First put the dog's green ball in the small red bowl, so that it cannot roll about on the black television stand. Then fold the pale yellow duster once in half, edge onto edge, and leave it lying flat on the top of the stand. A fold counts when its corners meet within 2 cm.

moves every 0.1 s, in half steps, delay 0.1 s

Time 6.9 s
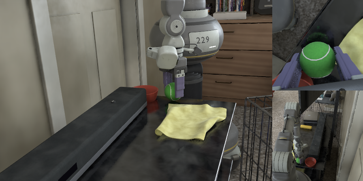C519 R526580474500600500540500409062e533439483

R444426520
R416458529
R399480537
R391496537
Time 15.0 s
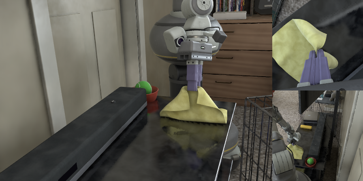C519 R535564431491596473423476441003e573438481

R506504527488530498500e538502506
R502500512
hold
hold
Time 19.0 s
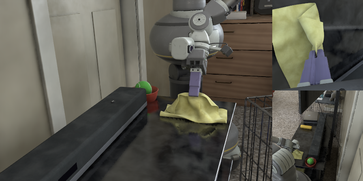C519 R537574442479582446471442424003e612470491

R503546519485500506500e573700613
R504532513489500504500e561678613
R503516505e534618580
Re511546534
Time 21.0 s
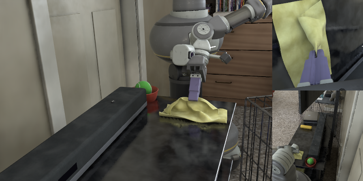C519 R538579445477576439473435429003e624501508

hold
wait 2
R500498500500500500540
R500498500500500500540
R500498500500500500540
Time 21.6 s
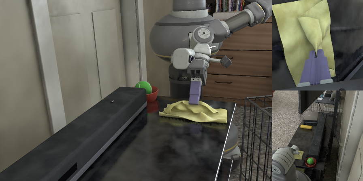C519 R538581445477576439473435430003e624505511

R500500500500500500536
hold
R500500500
R501498504500500500503
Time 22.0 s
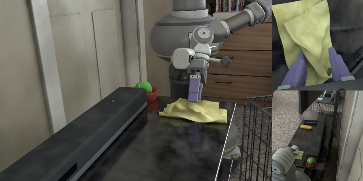C519 R538581445477576439473435429043e624505510

R508492524502500500500
R519482546506498499524
R525462559521494495500
R525444559537486494528
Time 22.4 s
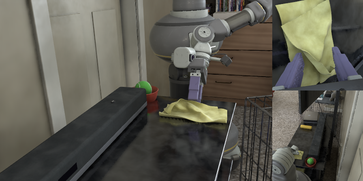C519 R539580448477576440473435429066e626504512

R519428546556468495500e490392448
R513424534565448498500
R505434519560424503500
R500450510549406510500e462484456
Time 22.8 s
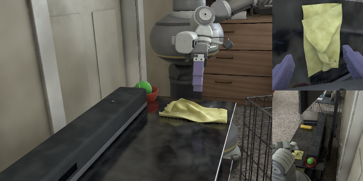C519 R543570456486590458484456412094e627489507

R500462502537394510500e467514466
R498470500533390511500e468526473
R498472498531388509500e470526475
R496472497531388509500e471524477
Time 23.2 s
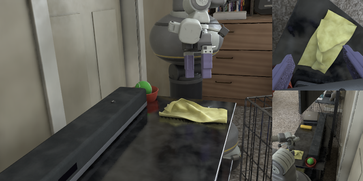C519 R544562457498597478538480410094e621488501

R496472497529388509500e475524482
R494472497527396508500e480522487
R496480497519426507500e487514492
R496490499512460504500
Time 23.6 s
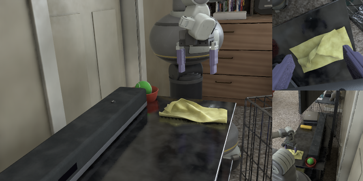C519 R543558456501600495586496448094e617492498

hold
hold
hold
hold
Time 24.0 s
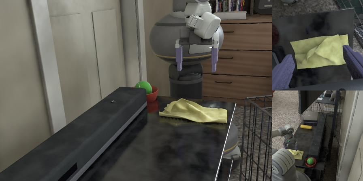C519 R542557456500600500593500464094e616493497

R474520474500500500460
R448542447500500500460
R423560425500500500460e411504435
R417566420e399504433
R416566420498500500460e396510441
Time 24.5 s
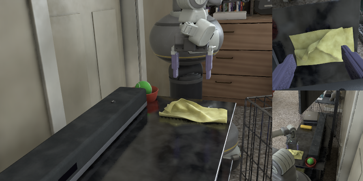C519 R536562450500600501593500464078e609494491

R419568422498500500466e397512449
R437566439e411506460
R458566459e437510476
R479566478496500501500
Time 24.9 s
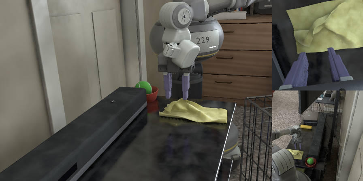C519 R523573437501600502593500464029e591495482

R491566491
R496548497e490512500
R502526502e496500499
R505510519e510484500
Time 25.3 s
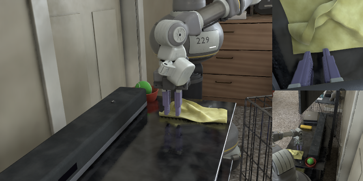C519 R521584434500600501593500464022e586499480

R512506536500500500504
R517506549
R520504554
R515504557
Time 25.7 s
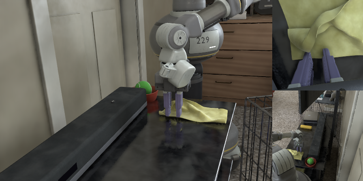C519 R522585439500600500593500464022e589496481

R516502555
R510502540
R507500521
hold
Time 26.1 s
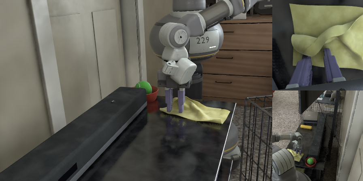C519 R524586448500600500593500464026e594495483

hold
hold
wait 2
R505494509e509504506
R509490518
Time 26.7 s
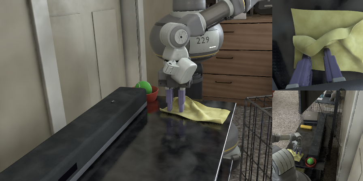C519 R525586448500600500593500464026e595495483

R512486524
R512486526
R509490520
hold
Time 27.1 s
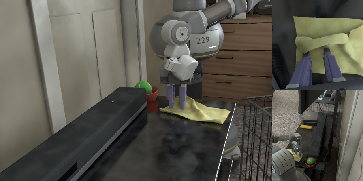C519 R526584452500600500593500464026e598495485

hold
hold
hold
R498508498
R499514496500500500508
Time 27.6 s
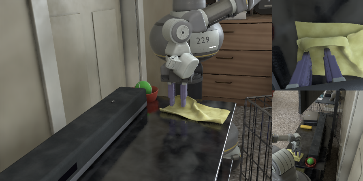C519 R527584453500600500593500464026e599494485

R503514507
R511508522
R517502533
R520500538e530500517
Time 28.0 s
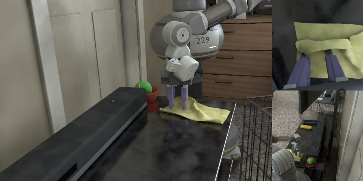C519 R527586454500600500593500464034e599495485

R520500540e531502519
R518500537
R512500526
hold
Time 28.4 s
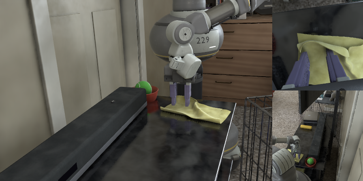C519 R531586460500600500593500464034e604495488

hold
R502498502
hold
hold
R500474500
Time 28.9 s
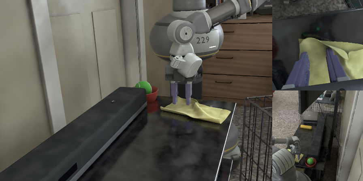C519 R532586462500600500593500464034e605495489

R502450498500502500536
R509436491500508500500e516458501
R521444481500516500500e519464505
R533462469500526500500
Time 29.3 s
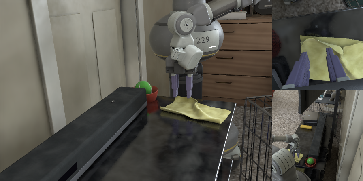C519 R532578461500600500593500462034e606491489

R545476461500534500500
R552486456500540500500
R552492456500538500500
R536494467500528500500
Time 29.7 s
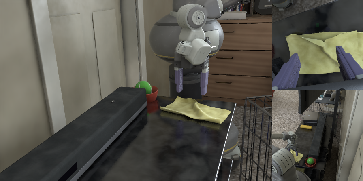C519 R540574455500600500584500445070e610486490

R519496483
hold
hold
R500500500
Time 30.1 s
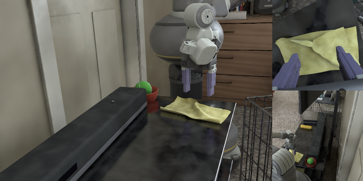C519 R543574452500600500578500438070e611483491

hold
R498512498500494500500e500516502
R499536496500482500500e496532501
R497556493500476500500e492542501
R499566494e488548500
R498558498e490538500
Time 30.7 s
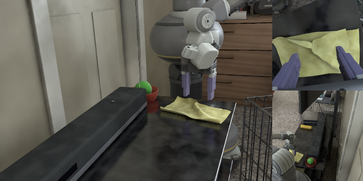C519 R543578451500600500583500444070e610487491

R500548500
R500532500
hold
R502506498498500500508
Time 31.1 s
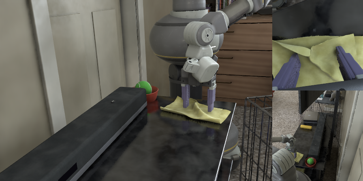C519 R543587451500600501585500447070e608493491

R504506499
R507506497500500502515
R507506495
R507506495500500500509
